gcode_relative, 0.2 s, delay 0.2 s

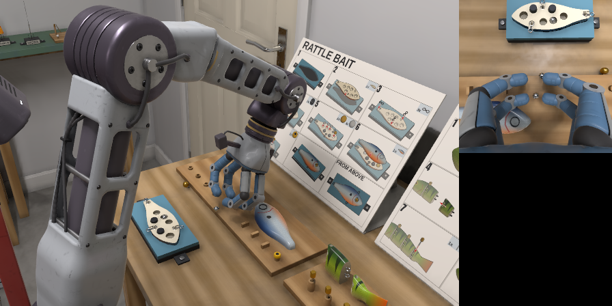R 659 151 36, -47 -1 -88, -2 100 0, 21, tips 18 -18 131, 18 18 130, -18 18 130, -18 -18 130. Camera 292 -506 589, 43 75 -50, 87 -49 0

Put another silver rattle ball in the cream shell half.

G91 G1 X-0.9 Y0.5 Z-8.0 A0.0 B0.0 C0.0 S20.2
